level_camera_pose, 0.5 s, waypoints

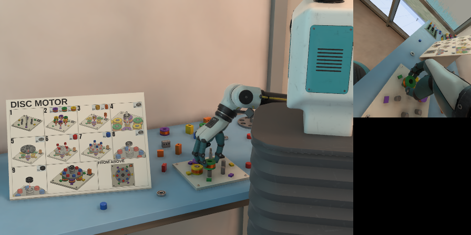R 100 716 1532, 0 100 -2, -88 -1 -47, 29, tips 15 25 124, 23 70 125, 6 69 125, -10 43 56, -22 42 51. Base. Camera 781, 0 35 94, 100 1 0
R525679633500600498412499453029t500500500i500500500m500500500r500500500l500500500 B500500500

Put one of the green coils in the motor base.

R525680633500600498412499453015t501515496i499493498m500493498r500499500l501500500
